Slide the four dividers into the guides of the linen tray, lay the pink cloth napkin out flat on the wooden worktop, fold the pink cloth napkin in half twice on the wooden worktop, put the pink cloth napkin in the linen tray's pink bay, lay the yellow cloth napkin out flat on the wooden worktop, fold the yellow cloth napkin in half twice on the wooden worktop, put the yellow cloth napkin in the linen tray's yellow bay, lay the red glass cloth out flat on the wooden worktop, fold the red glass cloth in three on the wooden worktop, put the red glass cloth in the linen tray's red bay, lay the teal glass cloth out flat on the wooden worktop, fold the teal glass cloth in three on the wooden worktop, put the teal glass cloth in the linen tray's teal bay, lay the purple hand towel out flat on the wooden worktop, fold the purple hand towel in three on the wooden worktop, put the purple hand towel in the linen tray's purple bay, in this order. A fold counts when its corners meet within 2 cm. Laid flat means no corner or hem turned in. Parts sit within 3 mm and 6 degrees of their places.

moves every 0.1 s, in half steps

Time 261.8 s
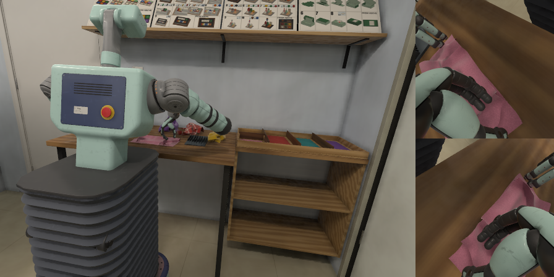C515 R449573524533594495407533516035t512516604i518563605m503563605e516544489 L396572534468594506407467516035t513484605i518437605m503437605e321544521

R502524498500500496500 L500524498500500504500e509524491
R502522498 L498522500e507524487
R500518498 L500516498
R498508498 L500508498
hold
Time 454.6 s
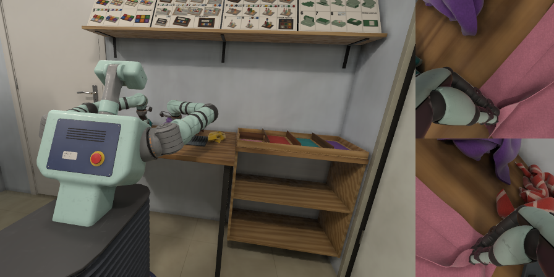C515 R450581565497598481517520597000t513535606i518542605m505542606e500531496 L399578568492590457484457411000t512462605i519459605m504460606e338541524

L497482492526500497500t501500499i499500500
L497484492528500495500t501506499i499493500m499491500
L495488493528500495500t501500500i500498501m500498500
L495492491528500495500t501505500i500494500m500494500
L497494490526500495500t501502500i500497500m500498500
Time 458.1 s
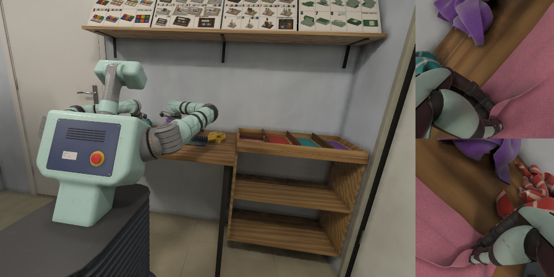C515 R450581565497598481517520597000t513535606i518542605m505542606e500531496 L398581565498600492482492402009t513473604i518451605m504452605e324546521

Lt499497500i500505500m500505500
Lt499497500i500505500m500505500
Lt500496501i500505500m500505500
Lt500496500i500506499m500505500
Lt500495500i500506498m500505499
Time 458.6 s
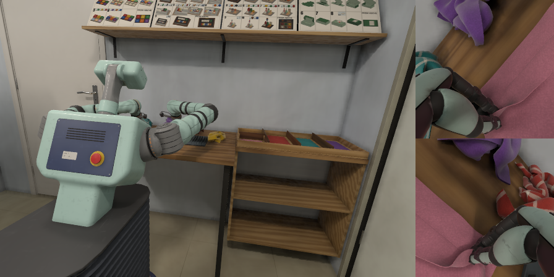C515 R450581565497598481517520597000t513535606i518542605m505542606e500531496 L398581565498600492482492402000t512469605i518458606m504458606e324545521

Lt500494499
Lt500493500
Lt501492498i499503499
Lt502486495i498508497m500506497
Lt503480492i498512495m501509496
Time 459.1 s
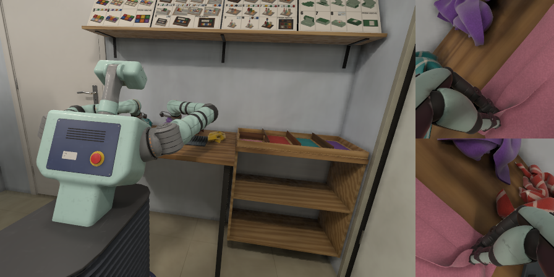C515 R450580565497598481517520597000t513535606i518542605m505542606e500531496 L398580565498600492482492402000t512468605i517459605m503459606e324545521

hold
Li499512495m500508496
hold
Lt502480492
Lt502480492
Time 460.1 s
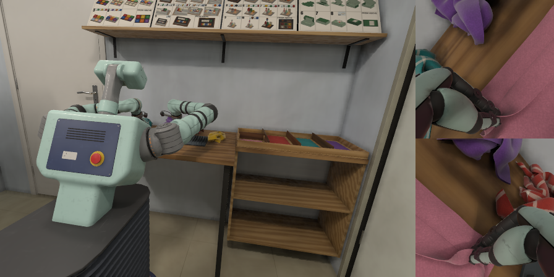C515 R451580565497598479517522596000t513535606i518542605m505542606e500531496 L398580565498599488483488402000t513467605i519462604m502462605e325545521

R506490499490498501500 L501486508484498502500
R508488499488498501500 L501486508482498504500
R510488501486498502500 L501486508480496504500
R508488503486498502500 L501488508480496502500
R508490503486498502500 L501490510482498502500
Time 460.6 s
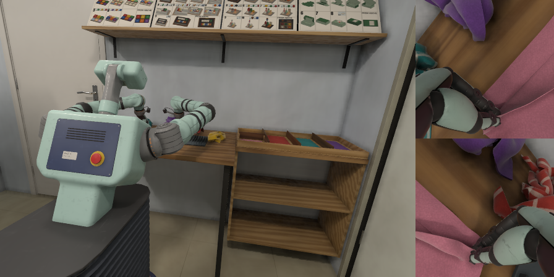C515 R453577566495594466514535593000t513535606i518542605m505543606e497530498 L399577568496595469486469406000t513466605i519462604m502462605e332541523

R508492503486498502500 L501492512482498502500
R508494503486498502500 L499494512482498504500
R508498503484498502500 L499496512482498504500
R509500505484498502500 L501498512482498502500
R507502505484498502500 L501502510482498502500
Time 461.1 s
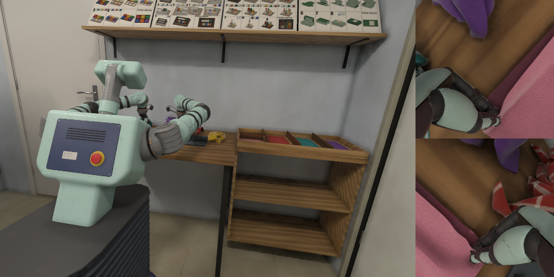C515 R455577568494588452511548587000t513536606i518542605m505543607e491532501 L399576572494588452489452413000t513466605i519462604m502463605e341540524

R506504503482496502500 L501508508482498502500
R504506502486496502500 L501508506486498502500
R502504500490498501500 L500504504490498501500
R502500498 L500500500
L498498496
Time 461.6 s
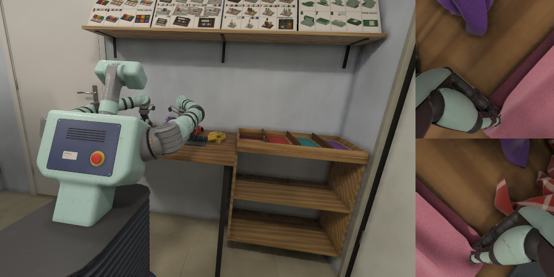C515 R456579569494582443509557582000t513536606i518542605m505543607e484534504 L399579573494582443491443419000t513466605i519462604m502463605e349540524

hold
hold
R500500498 L500498498
R498502500498500500500 L500500500500500502500
R496502500 L500500502
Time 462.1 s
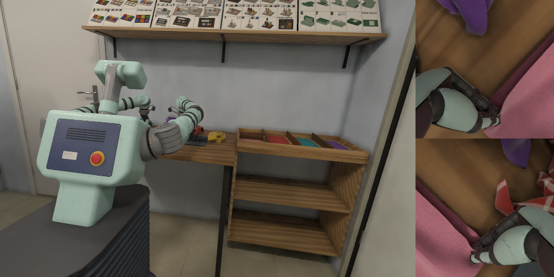C515 R456579569494582443509557581000t513536606i518542605m505543607e482535504 L399579573493582443491443418000t513466605i519462604m502463605e350540524

R498500498 L500500502
hold
R500498496
hold
L498498496
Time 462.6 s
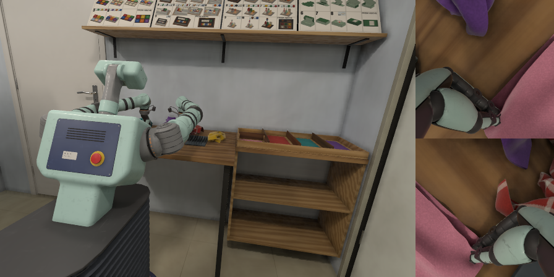C515 R456580569494582443509558581000t513536606i518542605m505543607e481535505 L399579574493582443491443418000t513466605i519462604m503463605e351540524

hold
hold
R499496494
L497496494
R499496494
hold
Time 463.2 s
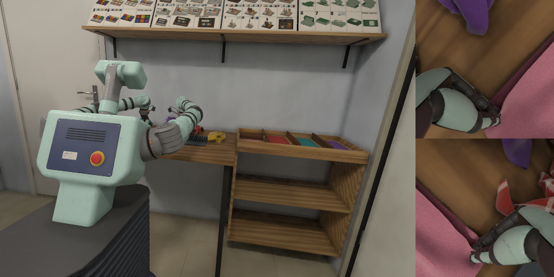C515 R456580569494582443509558581000t513536606i518542605m505543607e482535504 L399579574493582443491443418000t513466605i519462604m503463605e350541524

hold
hold
R500496496502502500500t502521492 L502496496502500500500
R500494496506502499500t501516494i499490496m499493496 L502494498506500499500t501486495i498506497m501502498
R502492498512500499500t500502498i500501499m499501498 L500494498512500499500t500498498i499496500m501494500
R502492500518500498500t500501499i499500500m499499499 L500494500516500496500t499499499i499496501m501495500
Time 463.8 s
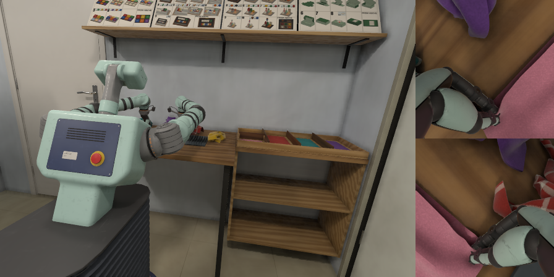C515 R456579570494585448510552585000t513534606i518543606m504545606e485534504 L400579574494586449491448415000t513465604i519459605m503459605e348541524

R502494500522500499500t500495499i499506500m499504499 L500494502520500496500t500505500i500491501m500490501
R502494502524500499500t500499498i499502499m499501499 L502494504524500497500t500504500i499495500m501493500
R502492504524500497500t500494498i500507498m499507499 L501494506524500497500t500510500i498490499m501488500
R503492506524500497500t500490500i500511499m500510500 L499492510524500497500t500511500i499489500m501489500
R503492508524500497500 L499492510524500497500t500509500i500492500m500493500
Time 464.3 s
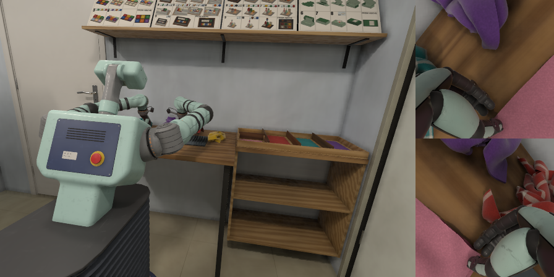C515 R457578572496595469511531594014t513526604i517553605m503553605e494533500 L400578578496595469489469406018t513475604i517445605m504444605e340541524

R503488508524500497500t500497500i500503500m501502500 L497492510524500497500t500502500i500499500m499499500
R504482502522500499500t500497500i500503500m500503500 L493484509522500497500t500502500i500499500m499499500
R505476495520500500500i500502500e522490485 L491476507522500497500t500503500i500497500m500498500
R511468491520500498500t500495500i500504500m500505500 L486468502520500498500t500504500i500496500m500496500
R512462486518500498500t500497500i500502500m500503500 L480462498516500498500m500498500
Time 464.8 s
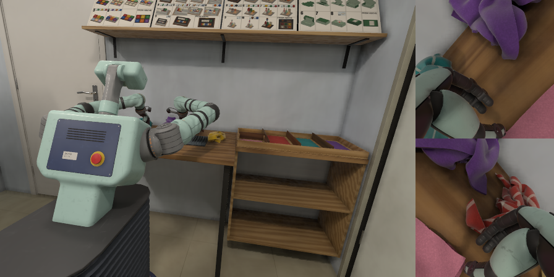C515 R459573573499599489511511599025t513521604i517558605m503558605e502530495 L398573581498599489489488401026t513480604i517441605m503441605e333541523

R512460484514500498500t500495500i500504500m500505500 L477456497516500498500t500504500i500496500m500496500
R512460484514500498500t500497500m500502500 L477456497516500498500i500497500
R510464485512500499500t500496500i500504500m500503500 L479462496512500499500t500504500i500497500m500496500
R507472487508500499500m500502500 L485470496508500499500m500498500
R503482494504500500500 L491482495
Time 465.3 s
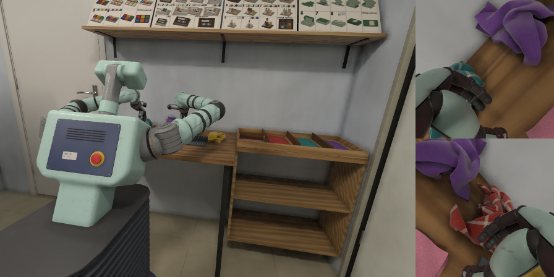C515 R462564570500600500511500599034t513516604i517563605m503563605e508526489 L393564581500600500489500401035t513484604i517437605m503437605e326538521

hold
hold
hold
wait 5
R498496498
R496496497 L498496496 B501499500
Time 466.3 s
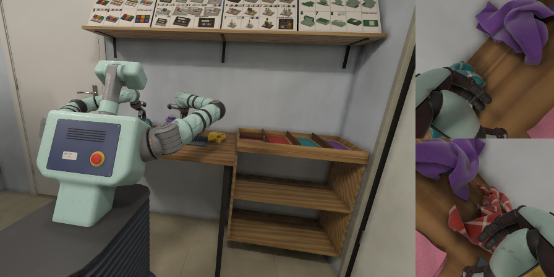C515 R462564570500600500511500599035t513516604i517563605m503563605e508526489 L392564581500600500489500401035t513485604i517437605m503437605e326538521

R493496495 L493496495 B502498500
R493498495 L493498493 B502497500
R491498493 L491498493 B503495500
R489496489 L487496492 B504494500
R487496490 L487496490 B505494500
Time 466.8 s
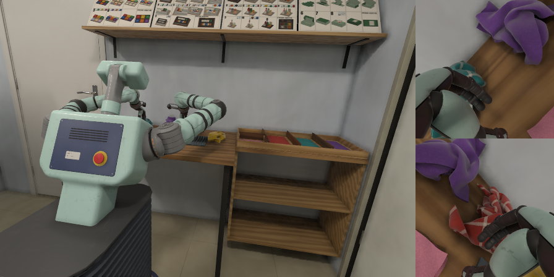C515 R461564570500600500511500599035t513516604i517563605m503563605e509526491 L392564580500600500489500401035t513485604i517437605m503437605e326538521

R482498488 L484496488 B506493500
R480498488 L480496486 B507492500
R480498486 L478496487 B507491500
R478496485 L478496485 B507490500
R476496483 L478496483 B508489500
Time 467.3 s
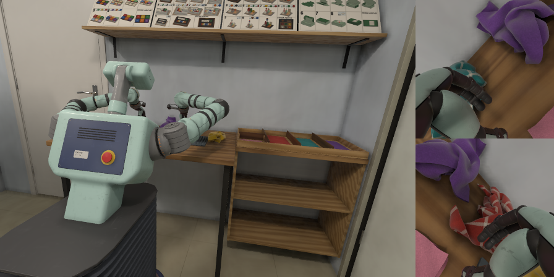C515 R461564570500600500511500599035t513516604i517563605m503563605e513524494 L392564580500600500489500401035t513485604i517437605m503437605e325537522

R476496483 L474496483 B509489500
R474498483 L474498485 B509488500
R472498483 L472498483 B510488499
R472496481 L474496481 B510488499
R472496481 L472496481 B510487500
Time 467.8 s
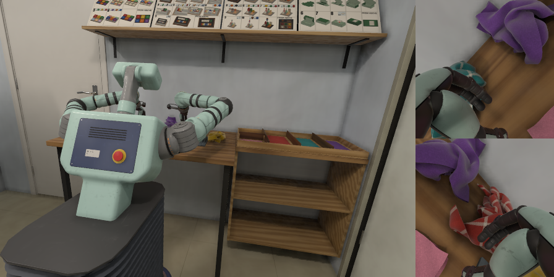C515 R461564570500600500511500599035t513516604i517563605m503563605e518523500 L392564580500600500489500401035t513485604i517437605m503437605e325537522

R472496481 L472496481 B510487500
R472496481 L472496481 B510487500
R472498481 L472496481 B510487500
R472498481 L472496481 B510487500
R472496481 L472496481 B510487500
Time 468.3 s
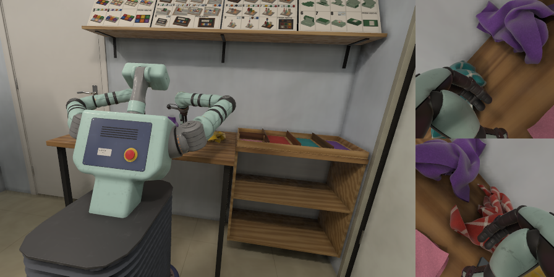C515 R461564570500600500511500599035t513516604i517563605m503563605e522521506 L392564580500600500489500401035t513485604i517437605m503437605e325536521

R474496481 L474496483 B510488500
R476498483 L474496483 B509488500
R474498485 L474498483 B509488500
R476496483 L478496483 B508489500
R478496485 L478496487 B508490500
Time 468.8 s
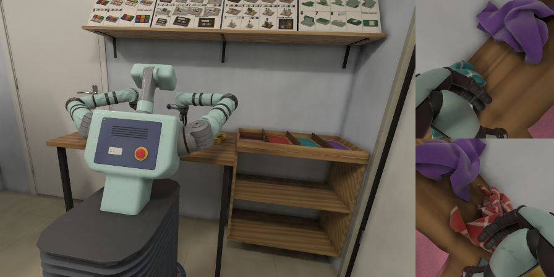C515 R461564570500600500512500599035t513516604i517563605m503563605e525519511 L392564580500600500489500401035t513485604i517437605m503437605e325535519

R478496485 L478496487 B507491500
R480496486 L482496488 B507492500
R484496488 L484496488 B506492500
R487496490 L484498488 B505493500
R489498489 L489496489 B505494500
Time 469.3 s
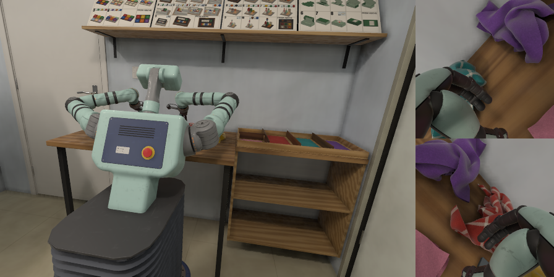C515 R461564570500600500512500599035t513516604i517563605m503563605e527517515 L392564580500600500489500401035t513485604i517437605m503437605e326534517

R489496491 L491496491 B504495500
R493498495 L493498495 B503496500
R495498495 L495496495
R497496494 L497494494 B501499500
hold
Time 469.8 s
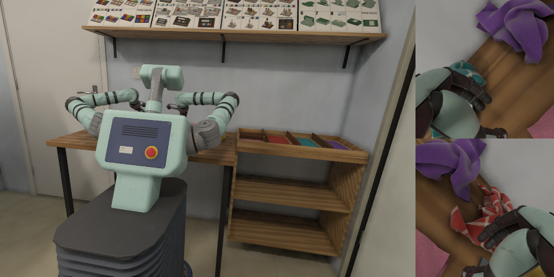C515 R461564570500600500512500599035t513516604i517563605m503563605e527516516 L392564580500600500489500401035t513485604i517437605m503437605e327534516

L500496498
hold
hold
R507494493500494500500 L501498494500508500500
R513492488500486500500 L503498490500516500500
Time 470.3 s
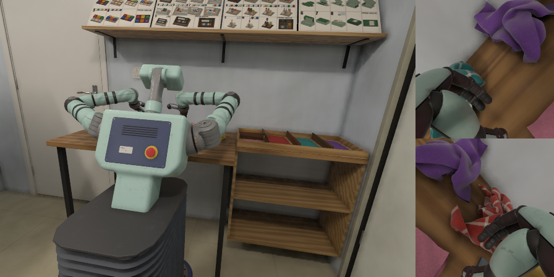C515 R461564570500600500510500600035t513516604i517563605m503563605e528517516 L391564580500600500486500401035t513485604i517437605m503437605e326534516

R518490482500480500500 L506500485500526500500
R521486475500476500500 L506502483500534500500
R523486475500472500500 L504502481502536500500
R523488477500472500500 L504502481500536500500
R524486479500472500500 L504502483500536500500
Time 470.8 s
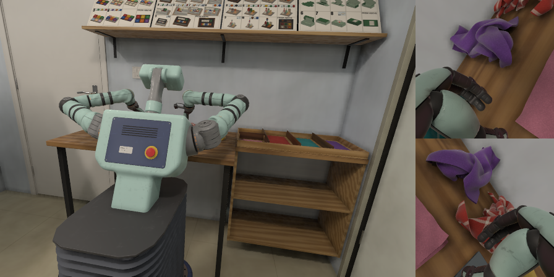C515 R467561564500600500484500599035t513516604i517563605m503563605e539519511 L392566575500600500454500411035t513485604i517437605m503437605e323535511

R524486479500472500500 L506504483500536500500
R523486477498472500500 L506502481500534500500
R523488475498472500500 L504502481500534500500
R523486475500472500500 L504502483500536498500
R523486475500472500500 L506502483498536500500
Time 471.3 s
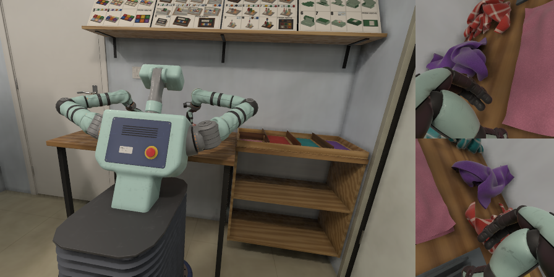C515 R473558558500600501457500591035t513516604i517563605m503563605e549523505 L394567571500600500427500432035t513485604i517437605m503437605e321535508

R523486477498472502500 L506502481500536500500
R524486479498472500500 L504504481500536500500
R523488477500472500500 L504502481500536500500
R521488477500472500500 L506502481500536500500
R521488477500472500500 L506502481500536500500
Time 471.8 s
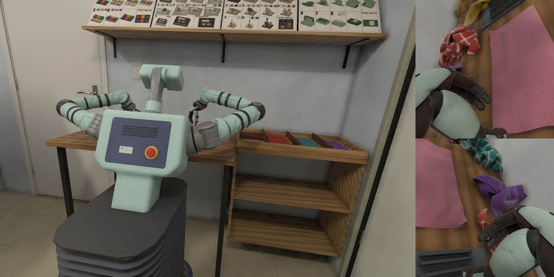C515 R479555552500600501435499576035t513516604i517563605m503563605e557526498 L395569566500600501408501461035t513485604i517437605m503437605e321537509

R523486477498472500500 L504504483498536500500
R523486475498472500500 L504504483500536500500
R523488475500472500500 L504502481500536500500
R523488477500472500500 L504502481500536500500
R522488479498474500500 L504504483500534500500
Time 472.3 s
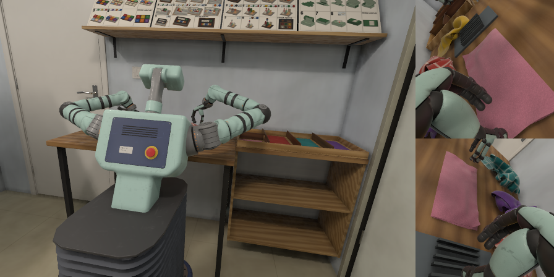C515 R485552546500600500417499556035t513516604i517563605m503563605e562528492 L396570562501600501400501495035t513485604i517437605m503437605e322541512

R518490484498478500500 L502504486500528500500
R512492486500484500500 L501502490500520500500
R507494491 L501498494500510502500
hold
L500498498500500500500
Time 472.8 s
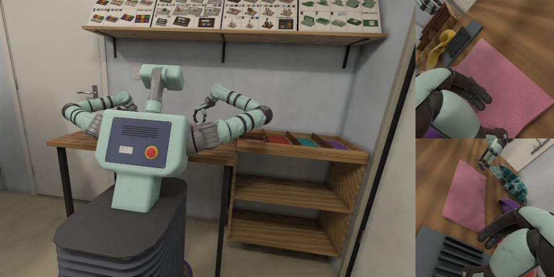C515 R488551544500600500412499547035t513516604i517563605m503563605e563529490 L396571560500600501400500507035t513485604i517437605m503437605e323542514

L500498498
hold
hold
R502498498
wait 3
L500504500t500497500i500501500m500501500
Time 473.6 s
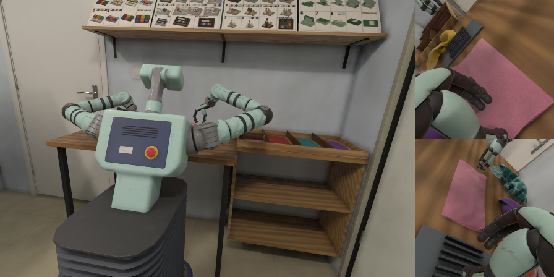C515 R488552544500600500412500548035t513516604i517563605m503563605e563529490 L396571560500600501400500507035t513485604i517437605m503437605e323542514

L500514500500502500500t501493499i500504499m500502499
L496520498t500499500i500501500m500501500e502506504
L494522499500502500500t500496500i500503500m500502500e500504502
Re498500504 L496520498t500500501i500500501
L500518498500502500500t500498500i500501500m500501500
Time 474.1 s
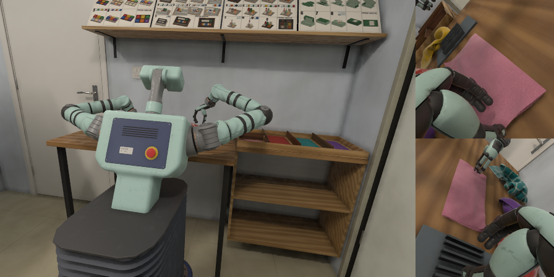C515 R488551544500600500412500548035t513516604i517563605m503563605e563529490 L395578561500600500400500509028t513480604i517440605m503439605e323543513

L500512498t500491498i500506499m500503499
L500512498t500501500i500501500m500501500
L502508498
L502504498
L500500498
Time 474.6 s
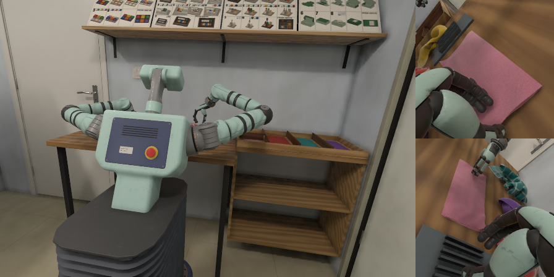C515 R488552544500600500412500548035t513516604i517563605m503563605e563529489 L396581561500600500400500510027t513480604i517441605m503440605e323545513

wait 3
L500500498
hold
L500500498
L500502498i500499500
hold
Lt500498500i500501500m500502500
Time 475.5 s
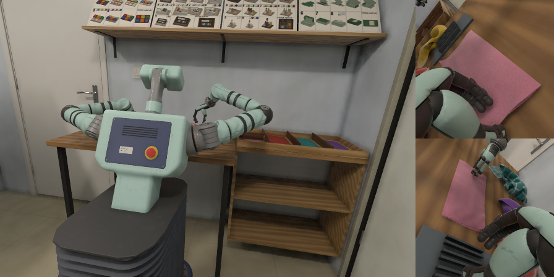C515 R488551544500600500412500548035t513516604i517563605m503563605e563529489 L395581561501600500400501509027t513481604i517441605m503440605e323545513

Lt500494499i500504499m500501500
Lt500498500i500501500m500501500
Lt500494499i500504500m500502500
Lt501488497i500508498m500504499
Lt501484495i500511497m500506498
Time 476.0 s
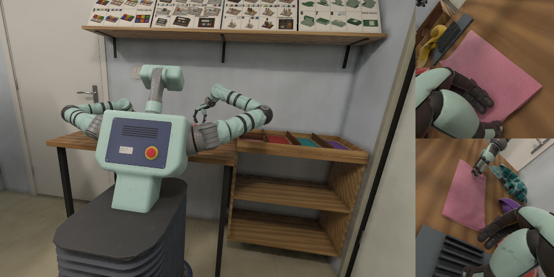C515 R488552544500600500412500548035t513516604i517563605m503563605e563529489 L396581561501600500400501509016t513473603i517445605m503443604e323545513

Lt501491497i500507498m500504499
L502500496t500499500i500501500
L503500496m500500501
L504498498t500502501i500499501
L502500498t500503501
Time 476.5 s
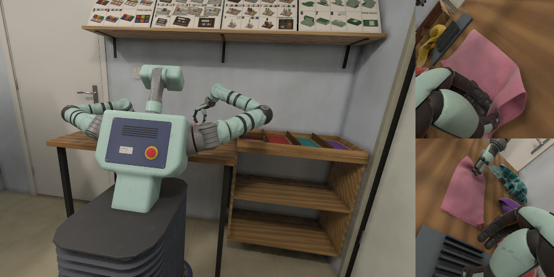C515 R488551544500600500412500548035t513516604i517563605m503563605e563529489 L396582561500600500400500509005t514467602i517451603m503448603e323545513

Lt499504501i500498501m500499501
Lt499504502
Lt499504502i500497502
Lm500498501
L502502498m500499501
L504502498
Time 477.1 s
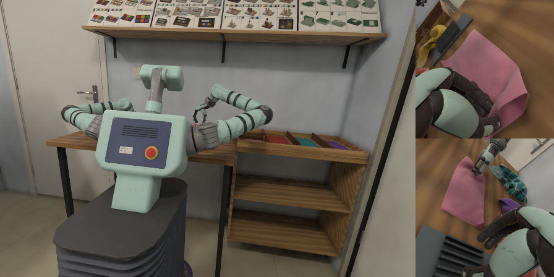C515 R488551544500600500412500548035t513516604i517563605m503563605e563529489 L396581561500600500400500509008t513470603i517451604m503448604e323545513

Lt500503501
L502502500t500503501i500496501m500499501
L504500500t500503501
L506500497t500501501i501498501m500501501
Lt500494499i500502500m500501500
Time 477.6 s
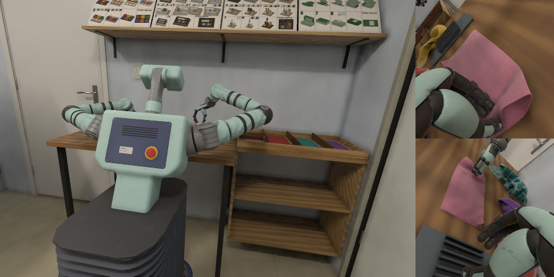C515 R488552544500600500412500548035t513516604i517563605m503563605e563529489 L397581561500600500400500509011t513473604i517449605m504448605e323545514

L502502498500500500500t501486496i500508498m500503499
Lt501483494i499510497m500504498
L500500498t501491497i500506498m500503499
L502498498t500497499i500503499m500501500
Lt500499500i500501500m500499501
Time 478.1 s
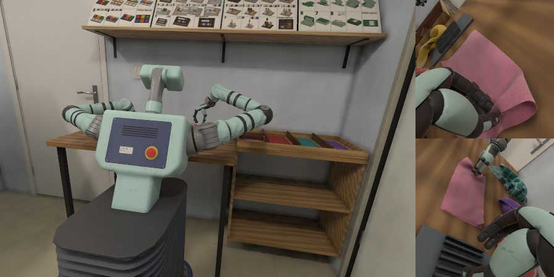C515 R488552544500600500412500548035t513516604i517563605m503563605e563529489 L397581560500600500400500509000t513465603i518453604m503452604e323545514

L502500498t500501500
Lt500502501i500500501
Li500499501
Lt500501501
hold
Lt500501500
L500500500i500498501m500500501
L500498500t500497501i500503501m500503501
